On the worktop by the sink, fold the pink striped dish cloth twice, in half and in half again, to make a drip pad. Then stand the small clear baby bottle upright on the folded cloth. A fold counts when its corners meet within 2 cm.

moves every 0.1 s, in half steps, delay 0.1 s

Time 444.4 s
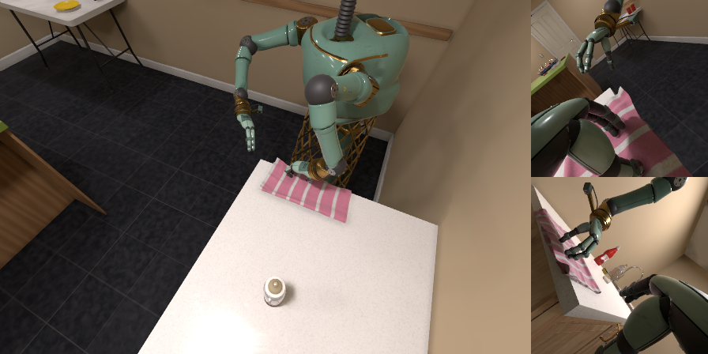C555 R484669403502580440525442423081t512490603i518589604m503590605e484624495 L530675372505598517590503457043t513489604i518433605m503433605e532585368

R468498505504468507500
R476498504504474505500
R482498504501480504500
R492498503501490502500
hold
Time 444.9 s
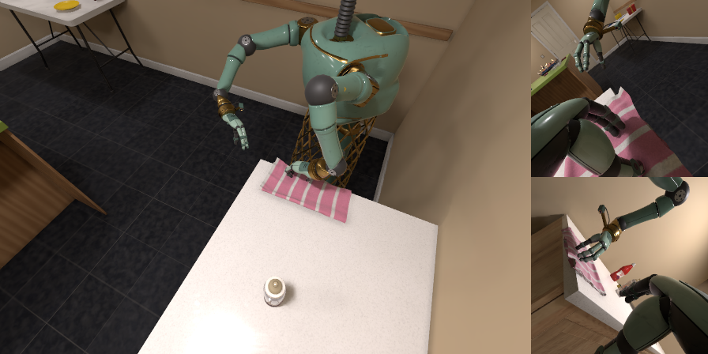C555 R476668404512582444546446430081t512490603i518589604m503590605e484617483 L530675372504598517590503457043t513489604i518433605m504433605e532585368

R503500501501500502500
hold
hold
L501504502
L499504503
L489504506
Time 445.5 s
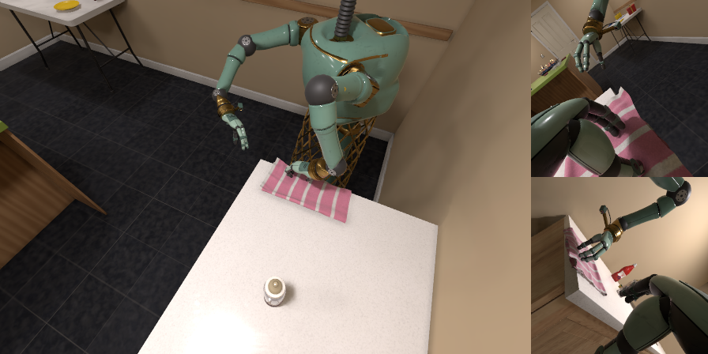C555 R476668404512582445547446430081t512490603i518589604m503590605e484617482 L530675372505598517590503457043t513488605i518433605m504433606e532585368

L475502507
L465504508m499497500
L463504510
L463502510m499496501
L463502510
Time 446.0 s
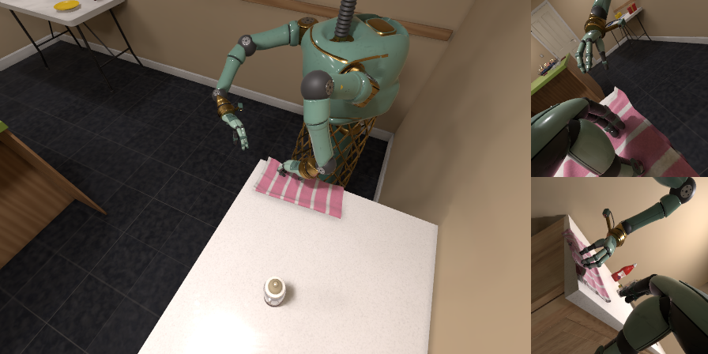C555 R476668404512583445547446430081t512490603i518589604m503590605e484617482 L522675373505598517590503457043t513488605i518433605m503434605e530584371

L463502510t499500500m500496501
L463502510
L465502510
L467502509
L481502506
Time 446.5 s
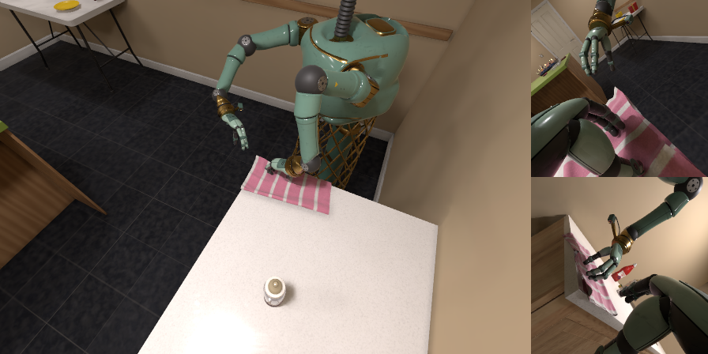C555 R476668404512583445547446430081t512490603i518589604m503590605e484617482 L512675375505598517590503457043t512489605i518433605m503432605e527584376

hold
hold
Lm500498501
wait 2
L501504504
L499504503500506500500
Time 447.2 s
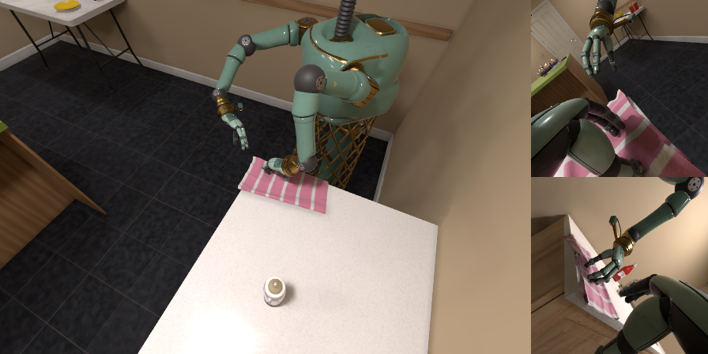C555 R476668404512583445547446430081t512490603i518589604m503590605e484617482 L510675376505598517590503457043t512489605i518433605m503432605e527584377

L498502501500516500500
L496502499499522498500t500500499
L496504499499522498500
L496504499500518500500m500499500
Lt500500501
